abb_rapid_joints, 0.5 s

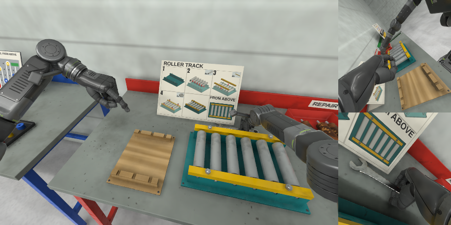R joints 82 13 -109 25 89 -36 26, 734 -224 -11, 0 0 -100, 100 -7 0, 7, tips 17 30 106, 18 61 108, 6 43 74, -10 40 66, -22 39 60. L joints 72 56 -43 78 121 -96 -62, 474 290 254, 0 -26 -97, 0 97 -26, 0, tips 32 -78 95, 28 -109 121, 5 -40 64, -10 -38 59, -22 -37 55. Torso joints 277. Base. Camera 106 19 571, 76 16 -63, 20 -98 -1
T_ROB_R: MoveAbsJ [81.9,12.6,-109.3,25.5,89.1,-36.0,26.1], vmax, fine, tool0;
T_ROB_R: g_MoveTo 7.5;
T_ROB_R: Set_thumb [17.2,29.9,106.4];
T_ROB_R: Set_index [18.3,61.5,108.1];
T_ROB_R: Set_middle [6.2,43.4,74.0];
T_ROB_R: Set_ring [-9.9,40.0,66.3];
T_ROB_R: Set_little [-21.6,38.9,59.9];
T_ROB_L: MoveAbsJ [72.1,55.6,-42.7,78.3,121.2,-95.8,-61.7], vmax, fine, tool0;
T_ROB_L: g_MoveTo 0.0;
T_ROB_L: Set_thumb [32.4,-78.2,94.7];
T_ROB_L: Set_index [28.4,-109.4,121.4];
T_ROB_L: Set_middle [5.4,-40.3,63.9];
T_ROB_L: Set_ring [-9.9,-37.8,58.9];
T_ROB_L: Set_little [-21.9,-37.2,54.7];
Set_torso [277.2];
Set_base [0.0,0.0,0.0];

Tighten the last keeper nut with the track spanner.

T_ROB_R: MoveAbsJ [81.8,13.5,-108.5,25.4,89.5,-35.9,24.5], vmax, fine, tool0;
T_ROB_R: g_MoveTo 1.4;
T_ROB_R: Set_thumb [18.2,33.8,104.6];
T_ROB_R: Set_index [19.0,55.7,105.7];
T_ROB_R: Set_middle [6.2,43.4,71.0];
T_ROB_R: Set_ring [-9.9,40.0,63.3];
T_ROB_R: Set_little [-20.6,38.9,56.9];
T_ROB_L: Set_thumb [32.3,-78.0,94.3];
T_ROB_L: Set_index [28.3,-109.0,121.5];
T_ROB_L: Set_middle [5.4,-40.3,64.0];
T_ROB_L: Set_ring [-9.7,-37.2,58.4];
T_ROB_L: Set_little [-21.5,-37.3,55.0];
